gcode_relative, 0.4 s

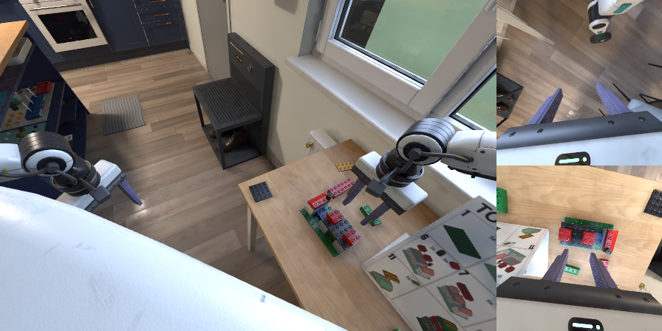R 461 -155 103, 0 -1 -100, 64 76 0, 54. L 218 427 81, 1 0 -100, -100 0 -1, 86. Base. Head 22 52. Camera 139 28 593, 57 23 -79, 38 -93 0

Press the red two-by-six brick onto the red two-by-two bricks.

T1 G91 G1 X83.4 Y15.3 Z-28.6 A0.1 B0.4 C1.2 S54.1
